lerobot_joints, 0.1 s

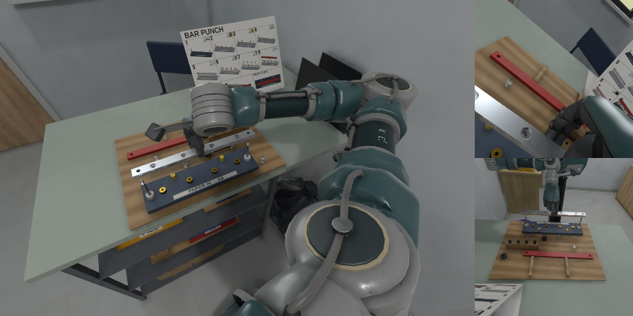R joints 66 81 -65 136 52 -83 75, 440 -276 936, 1 1 -100, 94 -34 1, 20, tips 15 29 124, 23 65 125, 6 64 126, -10 43 56, -22 41 51. Torso joints 630. Base. Camera 104 -63 1348, 43 -48 -76, -75 -67 0
{"j1.pos": 66.3, "j2.pos": 80.9, "j3.pos": -64.7, "j4.pos": 136.0, "j5.pos": 52.5, "j6.pos": -83.3, "j7.pos": 75.4, "grip.pos": 21, "thumb_x.pos": 14.7, "thumb_y.pos": 29.4, "thumb_z.pos": 124.0, "index_x.pos": 22.7, "index_y.pos": 64.6, "index_z.pos": 124.9, "middle_x.pos": 6.2, "middle_y.pos": 64.2, "middle_z.pos": 125.7, "ring_x.pos": -9.7, "ring_y.pos": 43.2, "ring_z.pos": 55.7, "little_x.pos": -21.8, "little_y.pos": 41.4, "little_z.pos": 51.0, "t1.pos": 630.2, "forward.pos": 0.0, "left.pos": 0.0, "turn_left.pos": 0.0}

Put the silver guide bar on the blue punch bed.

{"j1.pos": 65.4, "j2.pos": 80.6, "j3.pos": -65.2, "j4.pos": 137.3, "j5.pos": 51.4, "j6.pos": -83.6, "j7.pos": 77.0, "grip.pos": 5, "thumb_x.pos": 17.2, "thumb_y.pos": 59.4, "thumb_z.pos": 111.4, "index_x.pos": 21.5, "index_y.pos": 50.7, "index_z.pos": 120.3, "middle_x.pos": 5.4, "middle_y.pos": 46.7, "middle_z.pos": 117.6, "ring_x.pos": -9.8, "ring_y.pos": 43.5, "ring_z.pos": 55.5, "little_x.pos": -21.2, "little_y.pos": 40.8, "little_z.pos": 51.5, "t1.pos": 630.3, "forward.pos": 0.1, "left.pos": 0.0, "turn_left.pos": 0.0}
